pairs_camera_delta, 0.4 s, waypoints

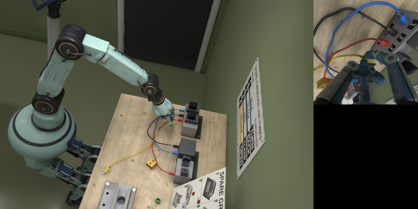R 63 83 1337, 36 66 66, 92 -11 -39, 17, tips 0 28 100, 11 1 144, -11 2 144. Camera 1137, 10 -64 -76

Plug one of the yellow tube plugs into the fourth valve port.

position x=+12 y=+7 z=+19 rotation rx=-0.1 ry=-0.4 rz=+0.4 grip=-4 thumb thumb_x=+0 thumb_y=+0 thumb_z=+0 index index_x=-19 index_y=-3 index_z=-11 middle middle_x=+19 middle_y=-3 middle_z=-11
